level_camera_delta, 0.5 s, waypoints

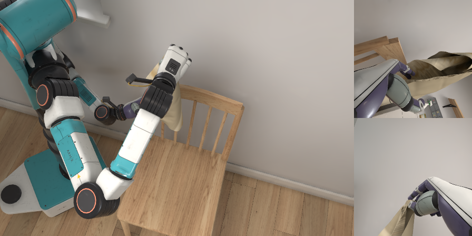R 11 925 732, 0 68 73, 50 -63 59, 0, tips 18 48 121, 23 61 122, 6 50 124, -8 29 64, -17 30 57. L -44 1252 727, 70 -47 -54, -66 -11 -75, 64, tips 15 -8 122, 23 -87 123, 6 -87 123, -9 -31 78, -18 -32 70. Camera 2142, 3 88 48, 100 -3 0

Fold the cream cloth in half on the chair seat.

R500500500500500500501t500515492i499494498m499489494r500500499l501500501 L500500500500500501501t500500500i500500500m500500500r500500500l500499500
